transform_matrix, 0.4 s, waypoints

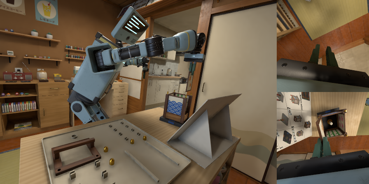R 630 -280 349, -1 -1 -100, -79 62 0, 4. L 380 434 239, 0 0 -100, -1 100 0, 20. Base. Camera 265 -1092 360, 4 98 -19, 100 -2 9
right matrix: -0.619 -0.785 -0.009 0.630 -0.785 0.619 -0.008 -0.280 0.012 0.002 -1.000 0.349; gripper: 0.004
left matrix: -1.000 -0.008 -0.001 0.380 -0.008 1.000 0.003 0.434 0.001 0.003 -1.000 0.239; gripper: 0.020
base: 0.000 0.000 0.000

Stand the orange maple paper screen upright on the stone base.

right matrix: -0.616 -0.788 0.000 0.642 -0.788 0.616 -0.009 -0.274 0.007 -0.005 -1.000 0.343; gripper: 0.000
left matrix: -1.000 -0.008 0.000 0.380 -0.008 1.000 0.003 0.433 0.000 0.003 -1.000 0.239
base: 0.000 0.000 -0.001
